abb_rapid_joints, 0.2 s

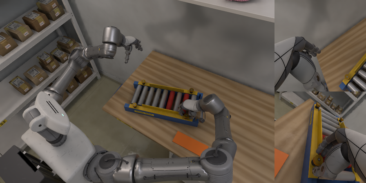R joints 81 78 -101 86 -34 57 91, 588 -318 95, -1 0 -100, 3 100 0, 36, tips 14 24 134, 26 77 135, 7 77 135, -11 44 71. L joints 82 37 -39 111 59 -115 72, 641 67 348, 0 0 -100, -100 0 0, 104, tips 9 10 133, 25 -112 135, 7 -113 135, -11 -113 131. Torso joints 633. Base. Camera 59 -505 1103, 41 43 -80, 59 -80 -12
T_ROB_R: MoveAbsJ [81.4,78.1,-100.8,86.2,-34.3,57.3,90.7], vmax, fine, tool0;
T_ROB_R: g_MoveTo 36.4;
T_ROB_R: Set_thumb [14.2,24.2,134.3];
T_ROB_R: Set_index [25.6,76.5,135.0];
T_ROB_R: Set_middle [6.9,77.1,135.0];
T_ROB_R: Set_ring [-10.6,43.5,71.1];
T_ROB_L: MoveAbsJ [81.7,36.8,-38.8,111.1,59.1,-115.4,72.1], vmax, fine, tool0;
T_ROB_L: g_MoveTo 103.7;
T_ROB_L: Set_thumb [8.8,9.9,133.1];
T_ROB_L: Set_index [24.9,-112.5,134.8];
T_ROB_L: Set_middle [6.5,-112.6,135.3];
T_ROB_L: Set_ring [-11.3,-113.2,131.3];
Set_torso [632.9];
Set_base [0.0,0.0,0.0];

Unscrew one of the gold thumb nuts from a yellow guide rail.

T_ROB_R: MoveAbsJ [81.3,78.1,-100.8,86.2,-34.2,57.3,90.5], vmax, fine, tool0;
T_ROB_R: g_MoveTo 29.6;
T_ROB_R: Set_thumb [15.2,28.7,134.3];
T_ROB_R: Set_index [25.6,73.5,135.0];
T_ROB_R: Set_middle [6.9,73.6,135.0];
T_ROB_R: Set_ring [-10.6,43.5,70.6];
